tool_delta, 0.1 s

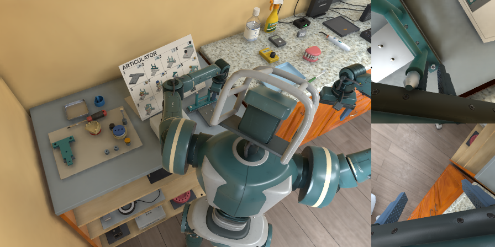R 556 831 673, 0 100 0, -97 0 25, 110. L 158 1073 988, -8 100 3, 29 0 96, 19. Base. Camera 1119, 0 80 60, 100 -1 0

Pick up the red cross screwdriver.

L501500494 B500500500
